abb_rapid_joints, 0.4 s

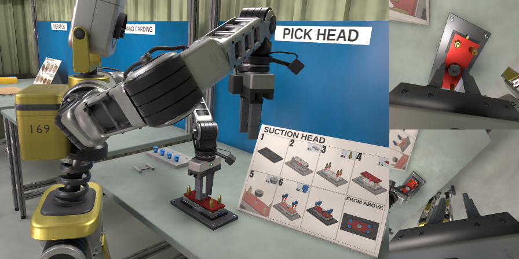R joints 129 59 -100 105 -64 107 -132, 379 -278 372, 0 0 -100, 0 -100 0, 40. L joints 92 23 -113 108 -96 67 -146, 372 59 64, 0 -1 -100, -78 -63 1, 40. Torso joints 479. Base. Camera 133 -929 563, 19 94 -27, 98 -19 3
T_ROB_R: MoveAbsJ [129.3,59.2,-100.3,105.1,-64.4,107.5,-132.3], vmax, fine, tool0;
T_ROB_R: g_MoveTo 40.4;
T_ROB_L: MoveAbsJ [91.8,23.4,-113.5,108.0,-95.6,67.4,-145.6], vmax, fine, tool0;
T_ROB_L: g_MoveTo 40.0;
Set_torso [478.6];
Set_base [0.0,0.0,0.0];

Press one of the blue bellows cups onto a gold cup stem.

T_ROB_L: MoveAbsJ [97.8,35.7,-112.1,118.2,-92.8,71.2,-140.1], vmax, fine, tool0;
Set_base [-0.2,0.0,0.0];
